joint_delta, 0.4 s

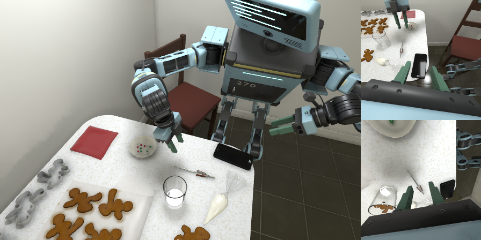R joints 116 50 -68 88 101 -95 -39, 567 -263 110, -6 34 -94, -98 17 12, 40. L joints 129 50 -80 118 -62 54 -41, 458 56 209, 0 -77 -64, -97 16 -20, 50. Torso joints 275. Camera 1030 -127 722, -68 -19 -70, -30 95 4

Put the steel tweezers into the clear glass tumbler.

R526431463482454521453500
